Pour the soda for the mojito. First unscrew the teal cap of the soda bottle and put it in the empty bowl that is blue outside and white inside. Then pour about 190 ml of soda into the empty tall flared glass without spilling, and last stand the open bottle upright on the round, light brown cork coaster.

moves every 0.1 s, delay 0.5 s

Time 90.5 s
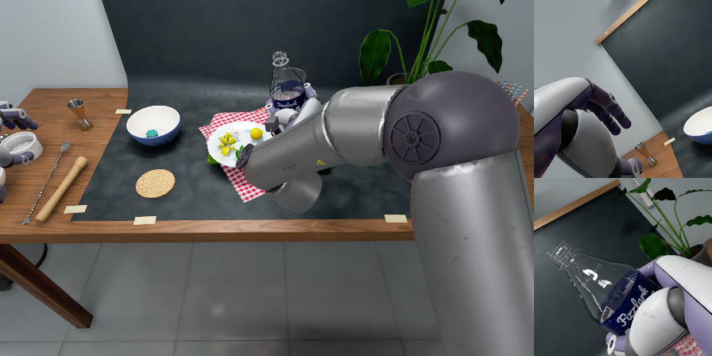C548 R503600395448518584582481555036t517528635i526584637m506578637r485583633 L384602366498574567503567426042t516477637i525420638m505419638r485419634

R444503499499488503500
R445507500499489503500
R446511500500489503500
R445514500500488503500
R448518501500488503500
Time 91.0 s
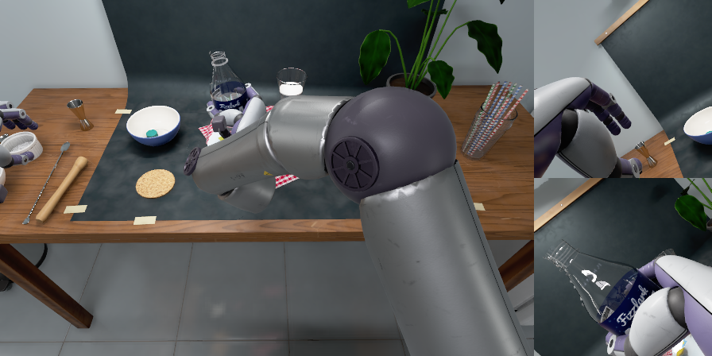C548 R472598391431515571570489571036t517528635i526584637m505578637r485583633 L384602366498574567503567426042t516477637i525420638m506419638r485419634

R452522501500489504500
R457526501500490504500t505531490i498478496m500491497
R467527500501491503500
R477526500501493502500
R487522500500496502500
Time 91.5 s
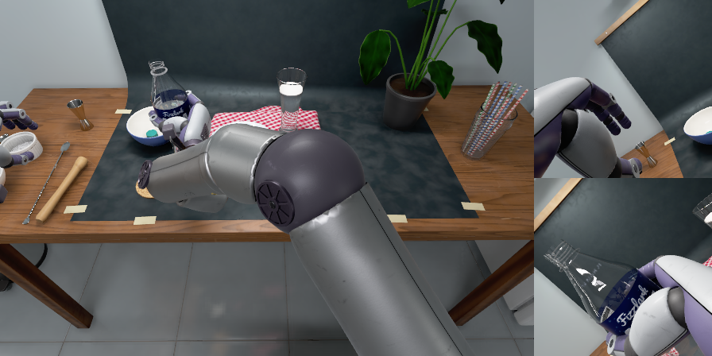C548 R441603389416510554554494584036t517528635i526584637m506578637r485583633 L384602366498574567503567426042t516477637i525420638m506419638r485419634

R493517500500497502500
R498512501
R499511501500498500500
R499509500
R500508500501499500500
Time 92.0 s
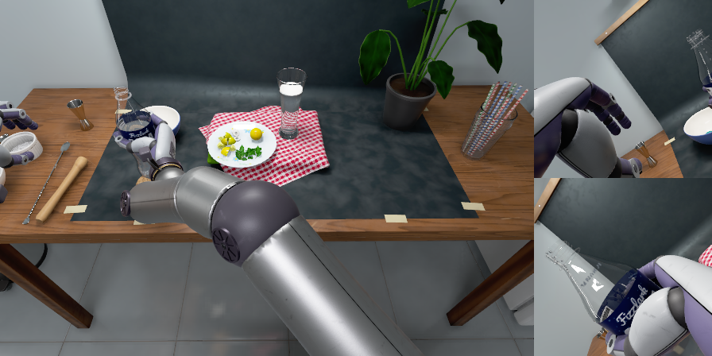C548 R419617388408504538538496592036t518528635i526584637m505578637r485583633 L384602366498574567503567426042t516477637i525420638m506419638r485419634

R500504500
hold
hold
R501504500
R502505501
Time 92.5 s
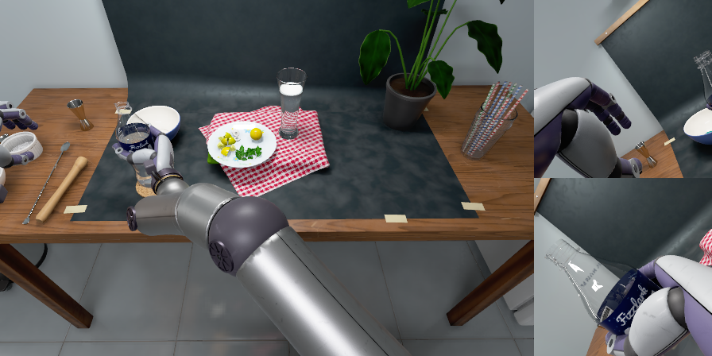C548 R417624388406501534534497594036t518528635i526584637m505578637r485583633 L384602366498574567503567426042t516477637i525420638m506419638r485419634

R502507501
R502508500
R501508500t500531490
hold
hold
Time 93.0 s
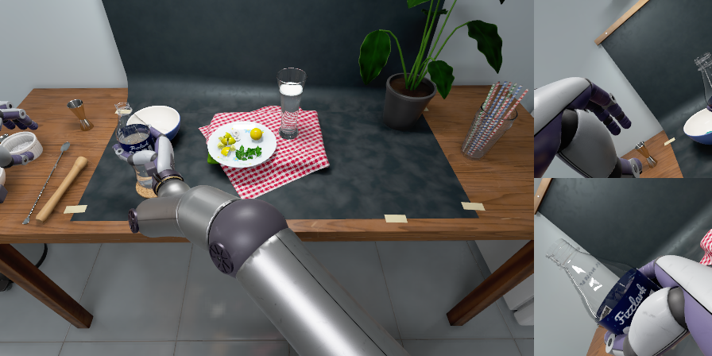C548 R417625388406501534534496594036t519528635i526585637m506578637r485582633 L384602366498574567503567426042t516477637i525420638m505419638r485419634

R502507499499500501500t499524493i499483497m500494498r500497500
R502505500t500508498i500494499m500498499r500499500
R501505500t500499500i500501500m500501500r500501500
Ri500501500m500501500r500501500
Rt500501500i500501500m500502500r500502500
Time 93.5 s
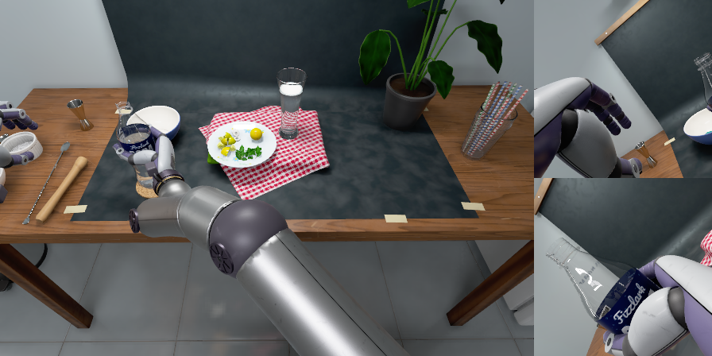C548 R417625389406501534534495594036t521528635i526585637m505577636r485581633 L384602366498574567503567426042t516477637i525420638m505419638r485419634

Rt500501500i500501500m500502500r500502500
Rt499495500i500504500m500507500r499506500
R502503499t496486501i501511500m500516500r499512500
R507502497t495477501i502518500m500519500r499516500
R512499495t496476501i502518501m500518501r498517500
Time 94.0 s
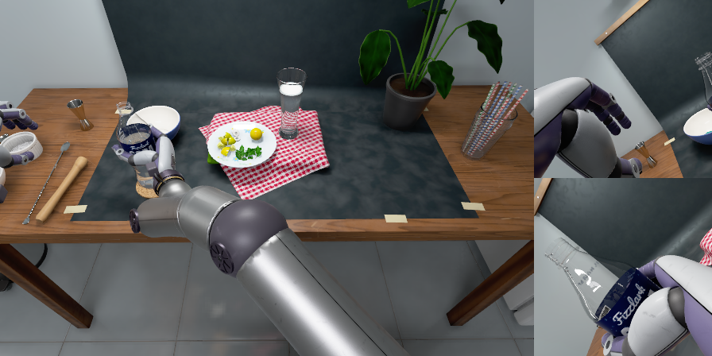C548 R417625389406500534534496594043t521524635i526587637m506579637r485583633 L384602366498574567503567426042t516477637i525420638m505419638r485419634

R520498493t498482501i501512501m500516501r499515500
R528498490t500487499m500515501r499511501
R535495487i500504499m500510500r499507500 L501500500
R538491486r499506500
R538486486
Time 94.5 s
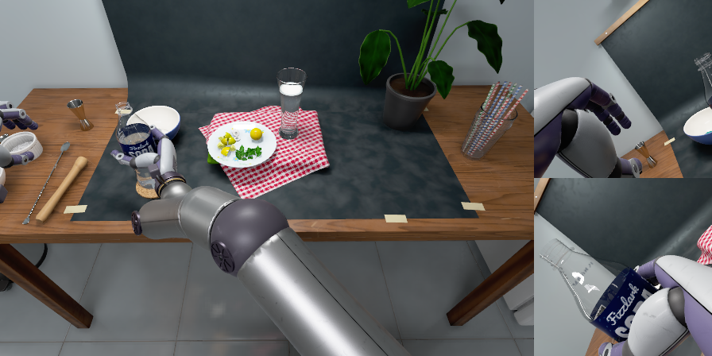C548 R418626388406500534534496594071t518510637i527600637m505595637r484596633 L384602366498574567503567426042t516477637i525420638m506419638r485419634

R538483486r500502500
R531482488
R526482491
R518486493
R512490496
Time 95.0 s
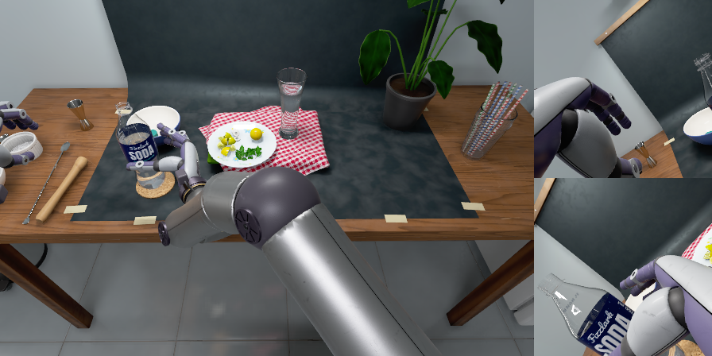C548 R434624382406500534534496594106t517488636i528614638m505616638r483614634 L384602366498574567503567426042t516477637i525420638m506419638r485419634

R506496498
hold
R500500500
hold
hold
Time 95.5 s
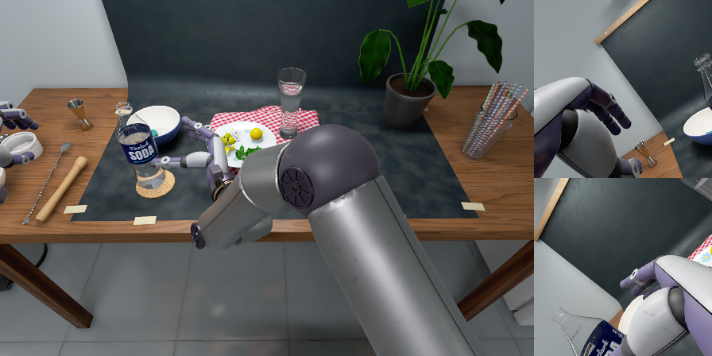C548 R450615377406500534534496594106t517488636i528614637m506616638r482616634 L384602366498574567503567426042t516477637i525420638m505419638r485419634

hold
hold
hold
hold
hold
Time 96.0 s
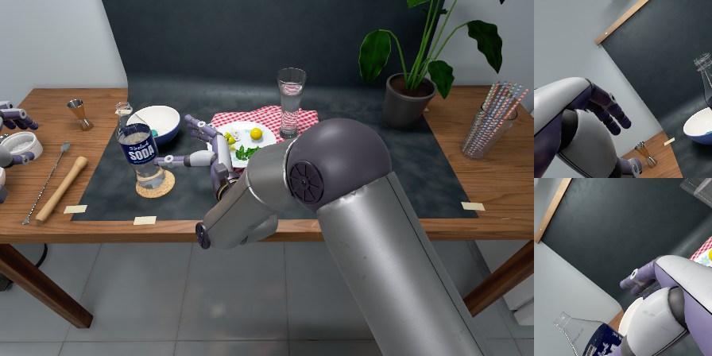C548 R452614376406500534534496594106t517488636i528614637m506616638r482616634 L384602366498574567503567426042t516477637i525420638m505419638r485419634

hold
hold
hold
hold
hold
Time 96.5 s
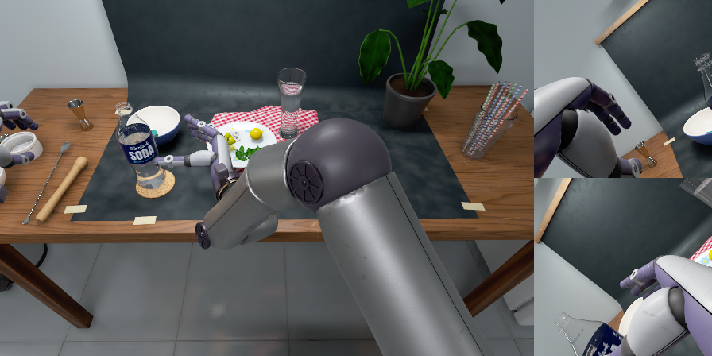C548 R452614376406500534534496594106t517488636i528614637m506616638r482616634 L384602366498574567503567426042t516477637i525420638m506419638r485419634

hold
hold
hold
hold
hold
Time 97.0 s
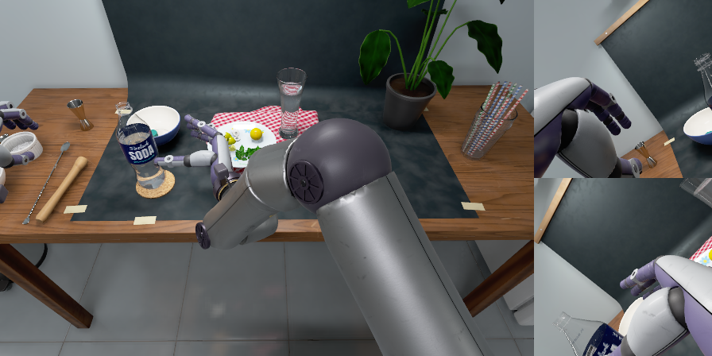C548 R452614376406500534534496594106t517488636i528614637m505616638r482616634 L384602366498574567503567426042t516477637i525420638m505419638r485419634

hold
hold
hold
hold
hold
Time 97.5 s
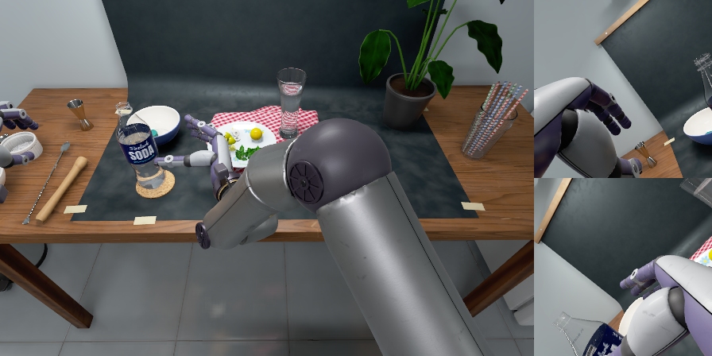C548 R452614376406500534534496594106t517488636i528614637m505616638r482616634 L384602366498574567503567426042t516477637i525420638m505419638r485419634

done
